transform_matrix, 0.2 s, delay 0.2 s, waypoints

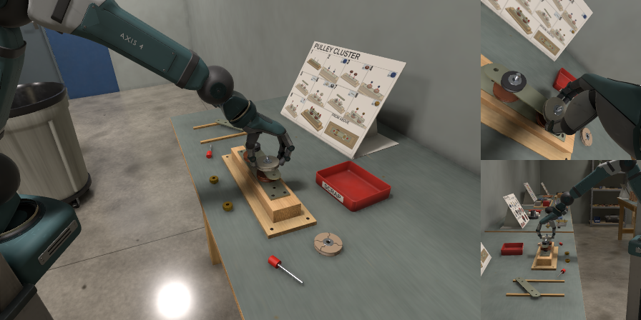R 326 -509 110, 0 0 -100, 44 -90 0, 50, tips 15 12 124, 21 77 125, 4 77 125. Base. Camera -323 -593 505, 84 20 -51, 19 -98 -7
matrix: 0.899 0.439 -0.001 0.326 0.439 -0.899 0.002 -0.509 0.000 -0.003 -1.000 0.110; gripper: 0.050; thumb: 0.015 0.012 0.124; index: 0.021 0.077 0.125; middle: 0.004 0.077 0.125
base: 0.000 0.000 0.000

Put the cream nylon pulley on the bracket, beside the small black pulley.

matrix: 0.899 0.438 -0.002 0.325 0.438 -0.899 0.002 -0.509 -0.001 -0.002 -1.000 0.106; gripper: 0.035; thumb: 0.016 0.029 0.122; index: 0.020 0.066 0.123; middle: 0.004 0.070 0.124
base: 0.000 0.000 0.001
